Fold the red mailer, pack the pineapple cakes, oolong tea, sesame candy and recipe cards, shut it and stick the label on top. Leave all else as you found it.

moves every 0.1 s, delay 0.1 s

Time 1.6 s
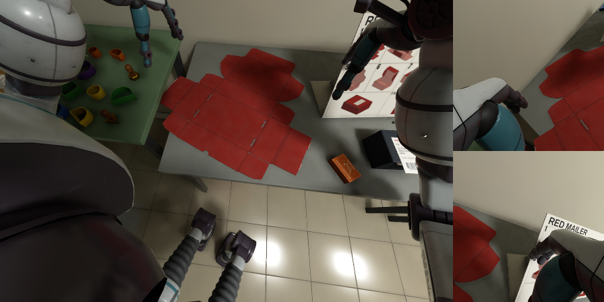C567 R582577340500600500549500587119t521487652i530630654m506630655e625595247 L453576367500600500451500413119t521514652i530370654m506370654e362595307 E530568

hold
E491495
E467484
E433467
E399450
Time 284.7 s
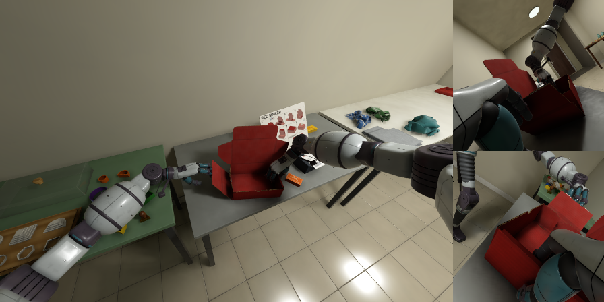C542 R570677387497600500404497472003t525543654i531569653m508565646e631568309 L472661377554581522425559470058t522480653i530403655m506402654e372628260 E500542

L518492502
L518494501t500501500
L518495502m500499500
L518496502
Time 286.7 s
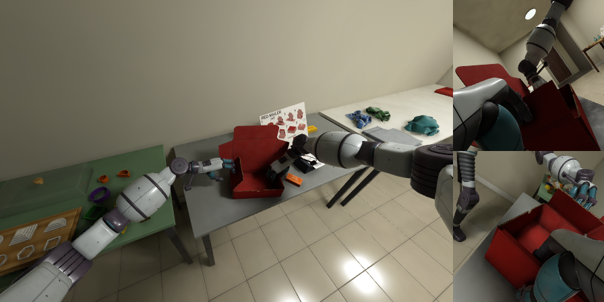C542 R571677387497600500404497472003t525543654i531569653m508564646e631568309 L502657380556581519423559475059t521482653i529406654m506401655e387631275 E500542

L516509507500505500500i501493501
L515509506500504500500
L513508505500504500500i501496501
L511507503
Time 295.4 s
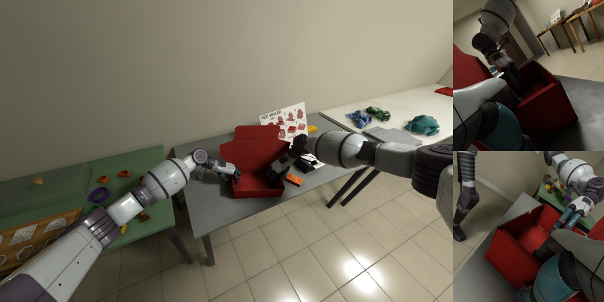C542 R571676387497600501404497472003t525542654i531568653m508564646e631568309 L508675382528596502404528493013t521455653i530422657m505422658e398623296 E500542

Lm501509497
Lt501482494i500513496m502512494
Lt501480494i500514496m502514494
Li500513496
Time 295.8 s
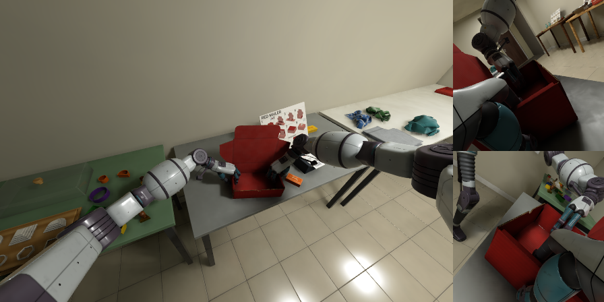C542 R571676387497600501404497472003t525542654i531568653m508564646e631568309 L508675382528596502404528493011t521455653i530424656m505424657e398623296 E500542

Li500507498m500507497
Lt502480493
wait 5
Li499509496m501514493
Li499510496
hold
Li500509497
Lm501512493
hold
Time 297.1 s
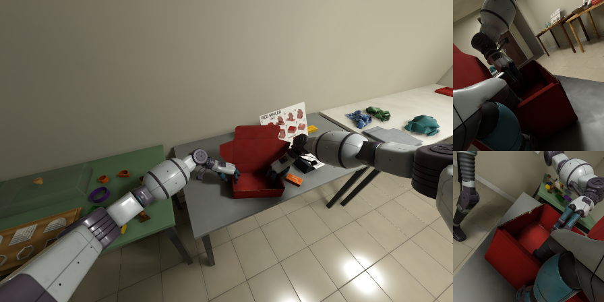C542 R571676387497600501404497472004t525542654i531568653m508563646e631568309 L508676382528596502404528493005t521455654i531430655m506430655e398623296 E500542

hold
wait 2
L504499500500500505500
L505500500500500511500
L505498501500500514500
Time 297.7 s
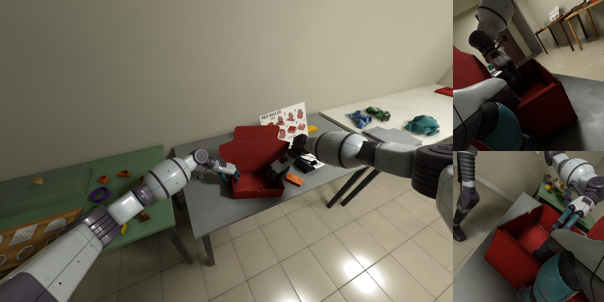C542 R571676387497600501404497472004t525542654i531568653m508563646e631568309 L508676382520598502402520493004t521455654i531431655m507430655e399621299 E500542

L504500500499500513500
L503499500499500508500
hold
hold
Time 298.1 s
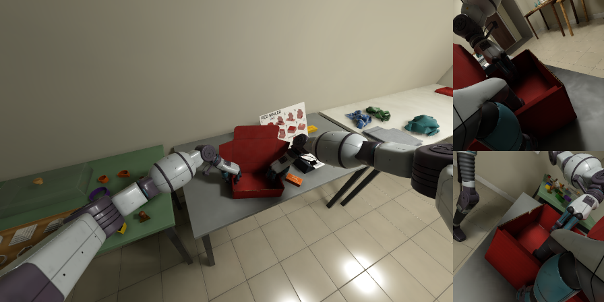C542 R570676387497600501404497472004t525542654i531568653m508564646e631568309 L508676382508600500401508493004t521455654i531431654m507431654e400618303 E500542

hold
Rt499518494i500493497m499494496
R499499500t499506498i500498499m500498498
R498495500t500499500i500501500m500501500
R498490499
